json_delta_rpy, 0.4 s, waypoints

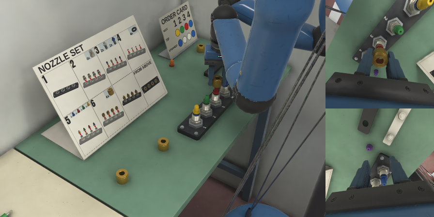R 372 -198 108, 0 0 -100, -80 -61 0, 46. L 329 -73 110, 0 0 -100, 87 50 0, 33. Base. Camera -109 891 812, 44 -65 -62, -82 -57 1

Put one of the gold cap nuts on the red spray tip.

{"right": {"position": {"x": 0.0, "y": 0.4, "z": 0.1}}, "left": {"position": {"x": -0.6, "y": 0.2, "z": -25.7}, "rotation": {"roll": -0.1, "pitch": 0.0, "yaw": 0.0}, "grip": 0.26}, "base": {"forward": -0.1, "left": -0.1, "turn_left": 0.0}}
